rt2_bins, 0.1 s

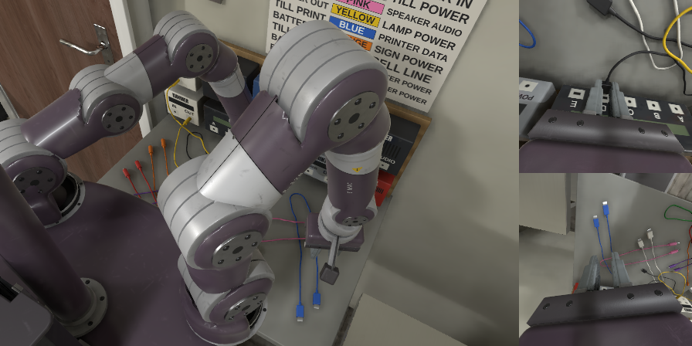R 269 -283 209, 13 6 -99, -42 91 0, 24. L 534 2 61, 35 1 -94, -1 100 0, 16. Base. Camera -130 -312 896, 57 26 -78, 48 -87 6

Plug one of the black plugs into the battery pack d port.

0 128 128 128 128 128 128 190 130 129 129 128 128 128 255 128 128 128
